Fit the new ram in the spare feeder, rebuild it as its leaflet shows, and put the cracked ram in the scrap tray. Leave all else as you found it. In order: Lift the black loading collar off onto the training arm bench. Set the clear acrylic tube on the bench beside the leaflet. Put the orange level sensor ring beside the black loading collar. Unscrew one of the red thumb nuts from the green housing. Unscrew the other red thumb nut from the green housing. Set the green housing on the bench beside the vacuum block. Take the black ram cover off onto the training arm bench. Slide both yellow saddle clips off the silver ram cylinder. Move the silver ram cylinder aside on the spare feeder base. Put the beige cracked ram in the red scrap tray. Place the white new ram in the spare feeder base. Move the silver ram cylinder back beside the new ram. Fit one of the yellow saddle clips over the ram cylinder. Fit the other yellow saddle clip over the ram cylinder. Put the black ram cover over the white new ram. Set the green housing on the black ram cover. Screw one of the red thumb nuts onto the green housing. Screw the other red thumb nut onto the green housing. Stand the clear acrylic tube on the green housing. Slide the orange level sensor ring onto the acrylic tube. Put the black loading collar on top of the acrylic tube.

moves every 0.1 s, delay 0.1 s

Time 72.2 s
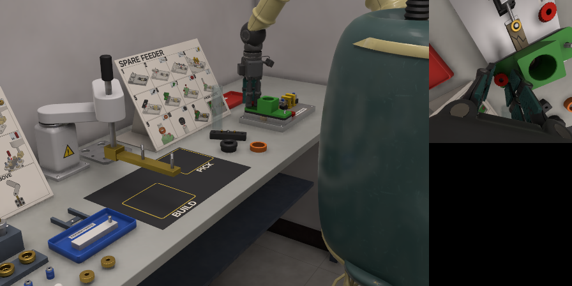C522 R531628664500600500510500401031e586477612

R500499499500555499500
R500500499500555499500
R499500500500555500500
R500500500500555500500
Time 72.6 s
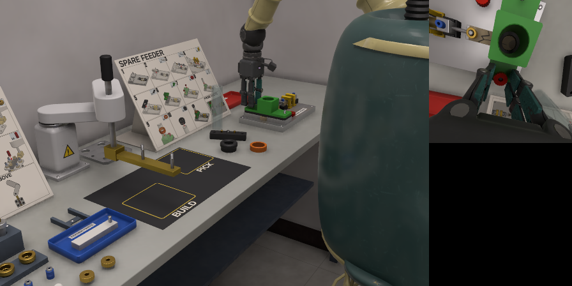C522 R531628664500600500433500426031e570475602

R500499500500555500500e461505475
R500499499500555500500
R500500499500555500500
R500500499500555500500
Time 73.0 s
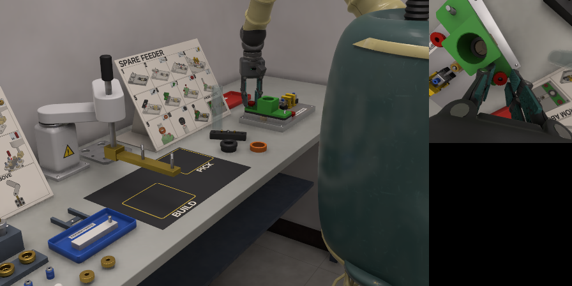C522 R531628664500600500400500500031e554477592

R500500500500554500500
R500500500500554499500
R500500500500555499500
R500500499500555500500
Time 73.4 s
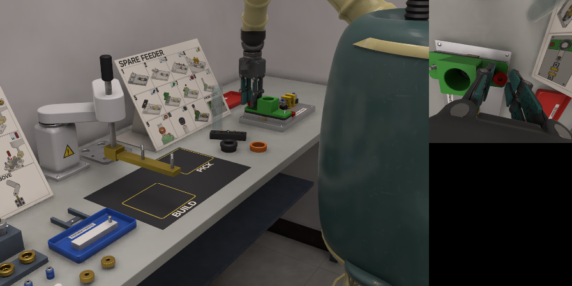C522 R532628665500600500433500574031e539483582

R500500499500555500500e466523479
R500500500500555500500
R500500500500555500500
R500500500500555500500e473526483
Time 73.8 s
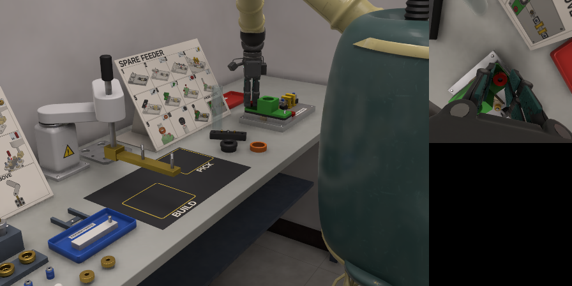C522 R532628665499600500510500600031e524493573

R501500499500543500500
R500500499500521499500
hold
hold
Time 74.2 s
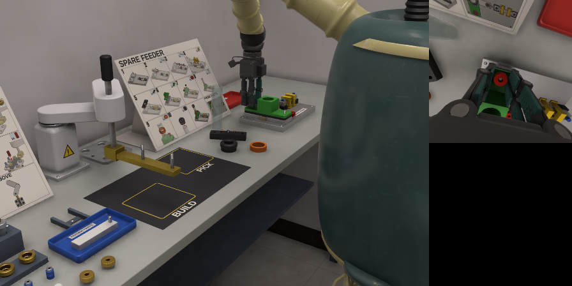C522 R532628664500600500556500583031e516501567

hold
hold
R500500500501500500484
hold
hold
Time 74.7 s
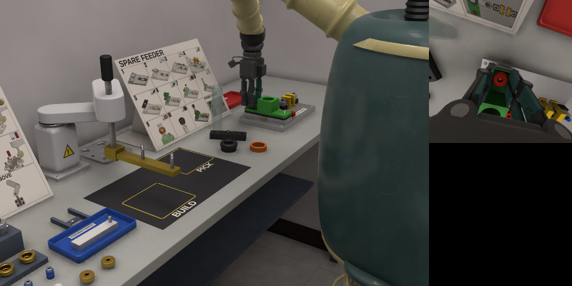C522 R532628664500600500556500583029e516501567

hold
R500500500500487500500
R500499500500465500500
R500499500500450500500e523478515
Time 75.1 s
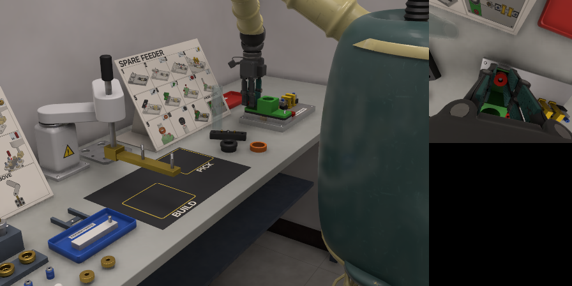C522 R532628664500600501550500587024e517500568

R500499500499445500500
R500499501499445500500
R500500501500445501500e532477520
R500500501499444501500
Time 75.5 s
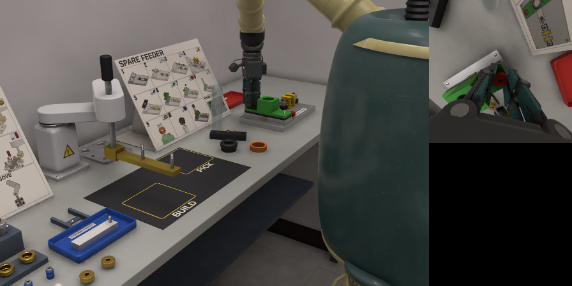C522 R532628664500600500474500596024e528490575

R499500501499444500500
R499500501500445501500
R499500501499445501500
R500500501499445500500
